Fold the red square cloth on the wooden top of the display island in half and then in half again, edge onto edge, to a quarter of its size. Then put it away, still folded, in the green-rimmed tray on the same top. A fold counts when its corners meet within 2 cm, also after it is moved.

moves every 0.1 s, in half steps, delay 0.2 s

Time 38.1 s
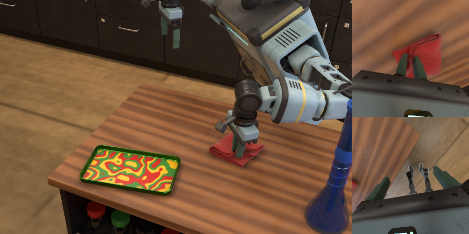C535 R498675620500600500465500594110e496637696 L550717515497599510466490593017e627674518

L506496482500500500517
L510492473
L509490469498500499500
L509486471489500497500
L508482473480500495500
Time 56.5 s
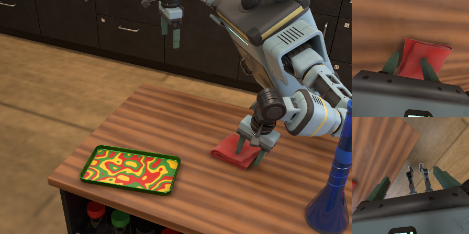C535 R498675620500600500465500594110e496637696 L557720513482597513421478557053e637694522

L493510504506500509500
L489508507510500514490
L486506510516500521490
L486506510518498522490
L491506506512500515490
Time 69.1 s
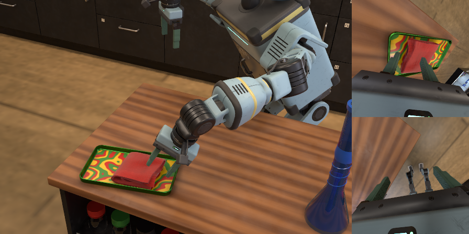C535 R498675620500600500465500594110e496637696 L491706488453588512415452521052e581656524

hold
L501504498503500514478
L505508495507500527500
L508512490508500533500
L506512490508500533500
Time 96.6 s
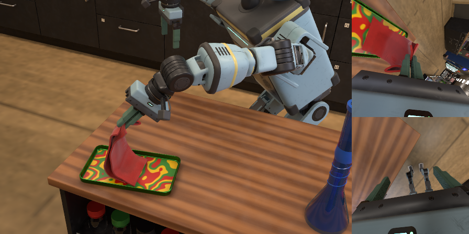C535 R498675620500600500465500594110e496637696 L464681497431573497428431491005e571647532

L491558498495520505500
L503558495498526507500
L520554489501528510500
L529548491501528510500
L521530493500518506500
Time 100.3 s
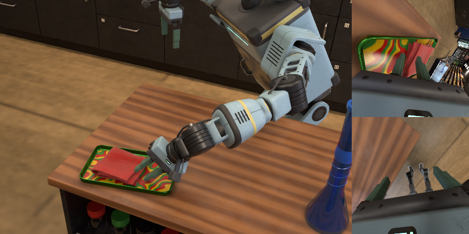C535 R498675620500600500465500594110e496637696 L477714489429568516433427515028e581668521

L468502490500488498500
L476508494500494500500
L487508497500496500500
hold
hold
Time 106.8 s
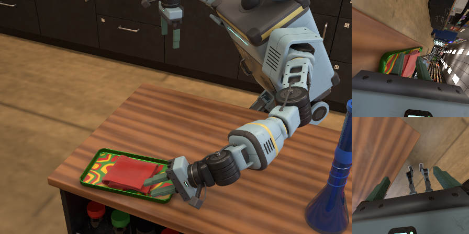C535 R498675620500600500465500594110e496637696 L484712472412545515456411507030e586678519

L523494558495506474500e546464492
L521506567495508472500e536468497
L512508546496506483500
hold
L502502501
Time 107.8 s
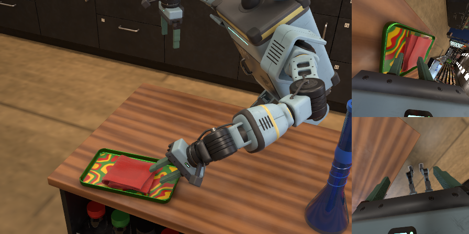C535 R498675620500600500465500594110e496637696 L489712486424562517439422512036e595669517

L474516505
L472510505499500496496
L476498504501500504500
L481490505502500510496
L483490506504500515500
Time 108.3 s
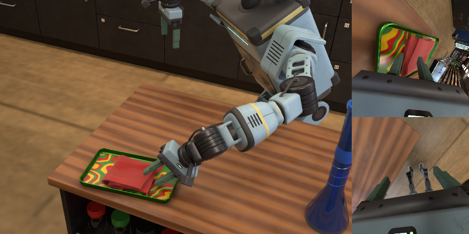C535 R498675620500600500465500594110e496637696 L483715486428567516434426514032e587669519

L485492506503500518500
L490496502
L496498499501500504500
L498498500
hold
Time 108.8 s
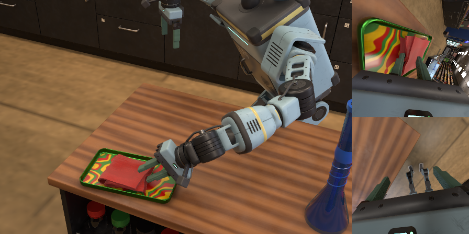C535 R498675620500600500465500594110e496637696 L480713487421558517443419513030e588671519

L504500499500500500497
L514502497500500500497
L524502490500500502500
L524498479501500504500
L513492472501500504500
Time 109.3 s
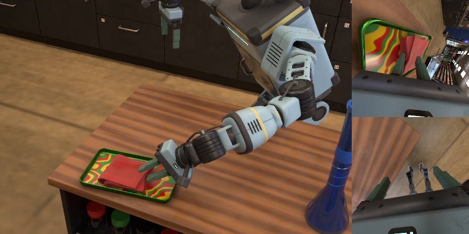C535 R498675620500600500465500594110e496637696 L481713487420558517443419513027e589671518

L494492469501500506500
L482498471501498506500
L485502481
hold
hold
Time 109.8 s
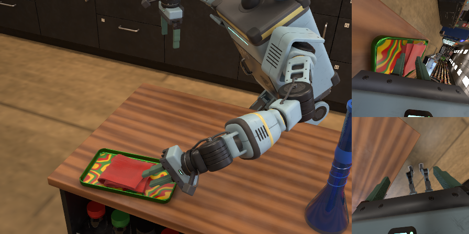C535 R498675620500600500465500594110e496637696 L482712480418554517447416511027e586674519

hold
L485504506495498487497
L472508511490496476500
L470508514485494475500
L481512507486494479500
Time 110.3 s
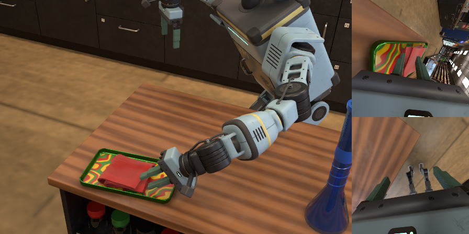C535 R498675620500600500465500594110e496637696 L479712480421559515442419513024e581671521

L486510503491498488500
L488508503
hold
hold
L500500500
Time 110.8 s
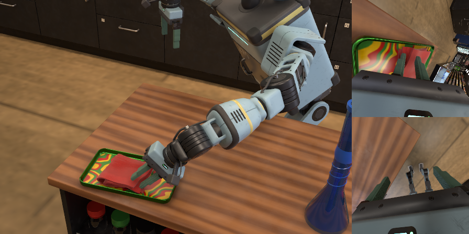C535 R498675620500600500465500594110e496637696 L475715482429570508432429517024e576669523

hold
L500502500500498500494
L500504500497496495500
L501508498493496487486
L502508500493496487500
L506506499496496491495
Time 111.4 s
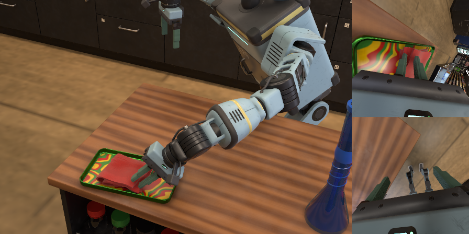C535 R498675620500600500465500594110e496637696 L475715482430572505430431517012e575667524

L508504498
hold
hold
L502500500500502502500
L506490500504504509490
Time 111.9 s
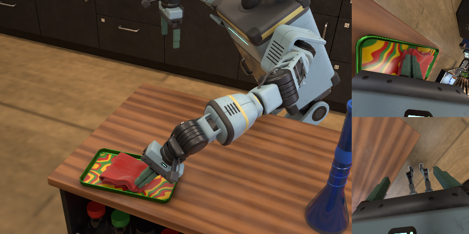C535 R498675620500600500465500594110e496637696 L476717481434576502426435517003e575666524

L510482499511506518500
L516482498514506523500
L516488498514506523500
L510492498508504516500
hold
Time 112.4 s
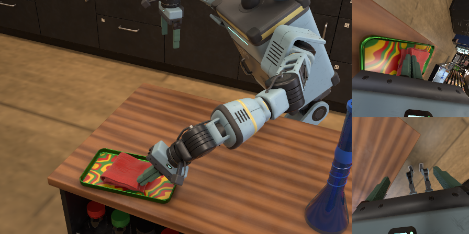C535 R498675620500600500465500594110e496637696 L479714481425566510436425515003e582669520

hold
hold
L498504500500502498500
L494510501
L492510502500502500500
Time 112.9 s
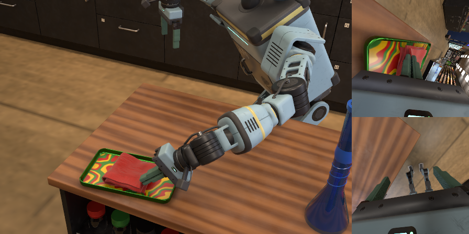C535 R498675620500600500465500594110e496637696 L480713481422562513440421514003e583670520

L494508500500500500518
L494498500
L492490502500500500516
L498490500
L506494499498500500506
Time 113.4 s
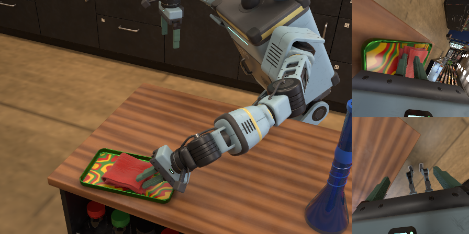C535 R498675620500600500465500594110e496637696 L478714481423562513439422515026e580671521

L513494495497498497500
L517492496496496491504
L514492497489494482500e507476502
L507492496485494473504
L501494498482492470500
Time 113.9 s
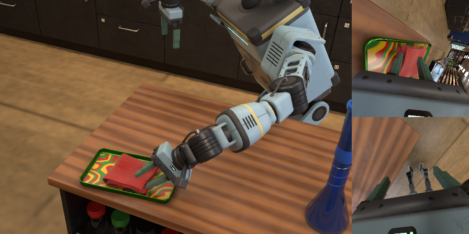C535 R498675620500600500465500594110e496637696 L480712481425565511437424516036e582669520

L500496498480492470504
L498502499480492470500
L493504498482492470503
L492506500482494470500
L490508501482496471503
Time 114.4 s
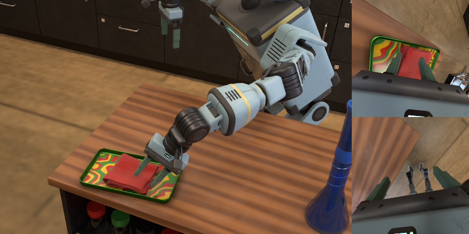C535 R498675620500600500465500594110e496637696 L480711480447584492417449521047e572659527

L490510501484496477500
L492510502485498481500
L496504501491498490500
hold
hold
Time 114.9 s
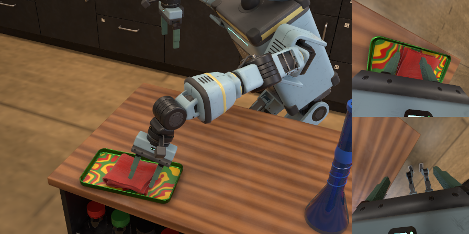C535 R498675620500600500465500594110e496637696 L478713480467592478407472524050e561658534

L500502500500500498500
L504504499
L508506498498500499500
L512506497497500497500
L508506498
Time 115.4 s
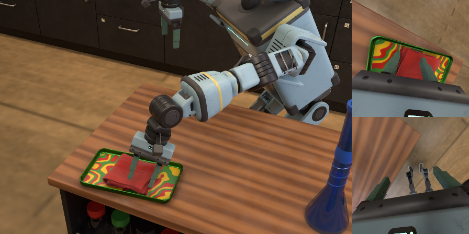C535 R498675620500600500465500594110e496637696 L479714480468592477407473523050e562657534

L502508500
L498512500
L498512500
L498510500
L500512500
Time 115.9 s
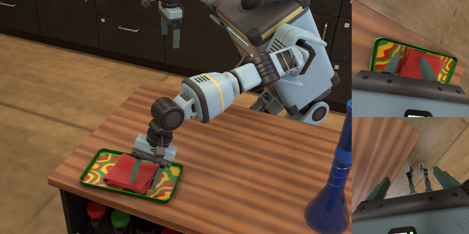C535 R498675620500600500465500594110e496637696 L480716480469592476406475524050e562658533

L500514500
L500512500
L500500500
hold
hold
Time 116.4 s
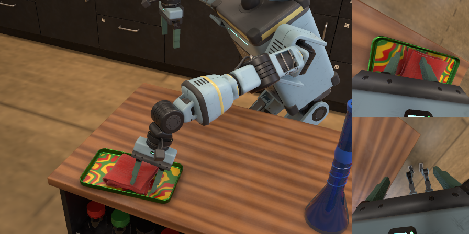C535 R498675620500600500465500594110e496637696 L480718480469592476406475524050e562659533

hold
hold
hold
L498502500498498500496
L496502501498498500491
L496502501499500502500
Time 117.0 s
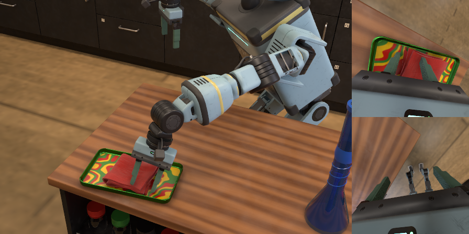C535 R498675620500600500465500594110e496637696 L480718480469592475406475523046e562658533

L494504501501500504494
L494502501501500506500
L494502501501500504494
L494500501501500504500
L494502501500500502494
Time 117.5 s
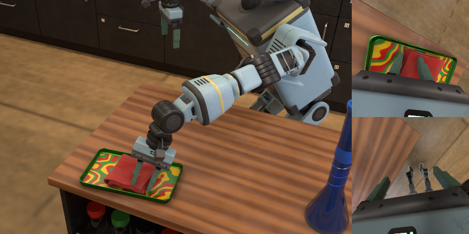C535 R498675620500600500465500594110e496637696 L478718480466591475407471523031e562658533

L494502501
L492502502500500500496
L492500502
hold
L496502501
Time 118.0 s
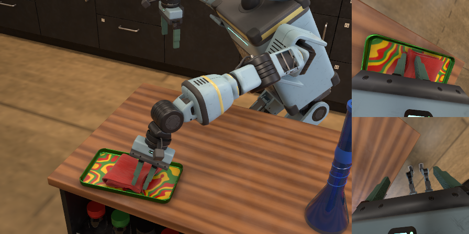C535 R498675620500600500465500594110e496637696 L477717480465590475407470523022e562658533

hold
hold
hold
L498502500503502503497
L496500501506502509500
L494500501507502511497
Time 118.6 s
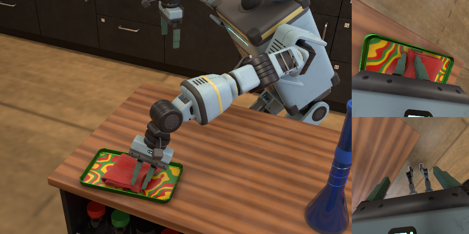C535 R498675620500600500465500594110e496637696 L476717480465590475407470523022e561658533

L494500501507500511500
L496502501504500507497
hold
L500500500500500500497
hold
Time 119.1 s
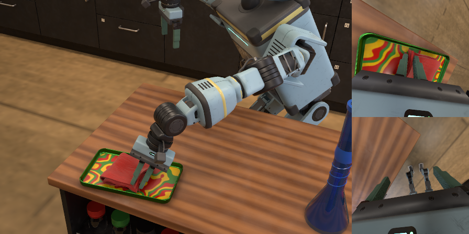C535 R498675620500600500465500594110e496637696 L475717481457588480410461522015e564659531

L500500500500500500497
L498500500
L498502500500500500497
hold
hold
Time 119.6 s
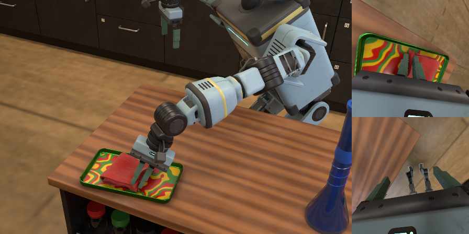C535 R498675620500600500465500594110e496637696 L475717481457588480410461522011e564659531

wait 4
L500490500506502507500
L499478502510504516500
L495472505514504523497
L492468508520506528500
L488466511522508528500
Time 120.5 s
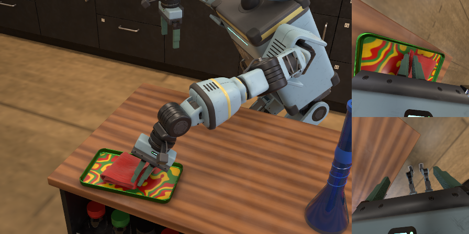C535 R498675620500600500465500594110e496637696 L475714482448584487415451521008e569659529

L488468511520510528500
L488474511519510526500
L490482509518510522500
L493490506512506514500
L498496500503502505500
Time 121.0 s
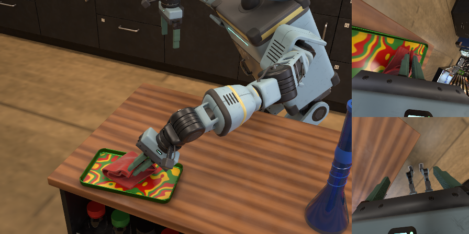C535 R498675620500600500465500594110e496637696 L472706484430571505430430517008e574663525

hold
hold
hold
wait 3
L512500499503502505500
L526500497505502511500
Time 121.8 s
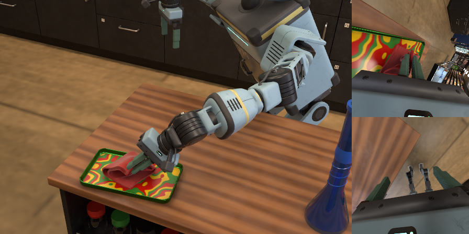C535 R498675620500600500465500594110e496637696 L471705485427568508433427516008e574665524

L535500493507504513500
L535502493510506514500
L531510494509506512500
L528512497507504513500
L516506498
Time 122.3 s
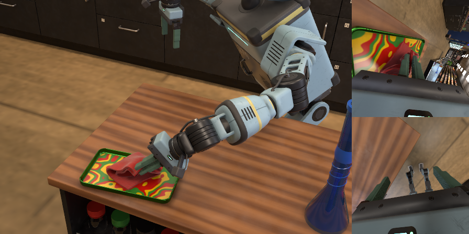C535 R498675620500600500465500594110e496637696 L478706484422561513441421515008e583667520

hold
L499498502
hold
L502500500
hold
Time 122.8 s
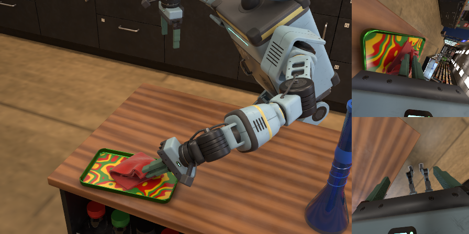C535 R498675620500600500465500594110e496637696 L481707483419556517445417513008e588670519

hold
L483502504497498497500
L467504508494496493500
L456504513489494490500
L454506514489490490500
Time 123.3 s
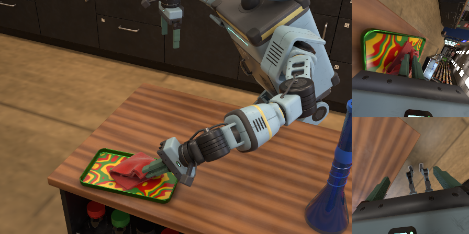C535 R498675620500600500465500594110e496637696 L479707484420558515444418514008e585669520

L456506513490490492500
L462506512490492494500
L477504508
L492502502498498499500
hold
